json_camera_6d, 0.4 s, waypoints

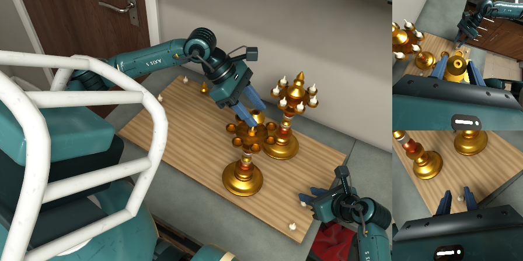R 306 174 951, -34 -4 94, 88 -36 30, 30. L 141 -40 830, 63 69 35, -46 69 -56, 47. Base. Camera 927, 0 -63 -78
{"right": {"position": [0.306, 0.174, 0.951], "rotation": [-0.330, -0.930, -0.160, 0.882, -0.364, 0.299], "gripper": 0.030}, "left": {"position": [0.141, -0.040, 0.830], "rotation": [0.627, -0.194, -0.755, -0.456, 0.695, -0.557], "gripper": 0.047}, "base": [0.000, 0.000, 0.000]}

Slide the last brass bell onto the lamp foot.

{"right": {"position": [0.305, 0.175, 0.951], "rotation": [-0.330, -0.930, -0.161, 0.882, -0.364, 0.299], "gripper": 0.030}, "left": {"position": [0.141, -0.034, 0.837], "rotation": [0.628, -0.199, -0.752, -0.449, 0.698, -0.559], "gripper": 0.035}, "base": [0.000, 0.001, 0.000]}
